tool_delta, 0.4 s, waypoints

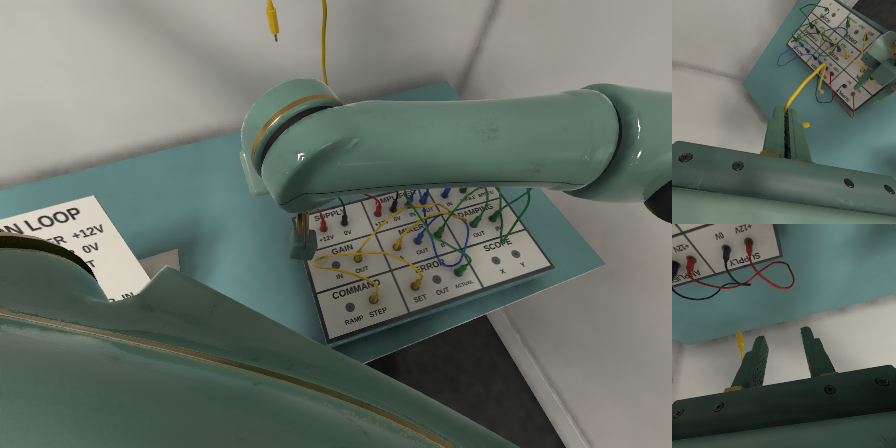R -58 322 272, -18 79 59, -96 0 -30, 40. L -71 57 374, 58 78 21, -52 56 -65, 3. Base. Head 26 60. Camera 607, 0 87 49, 100 0 0

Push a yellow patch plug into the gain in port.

R501500499500500500500 L501500500500500500497 B462460501 E500500
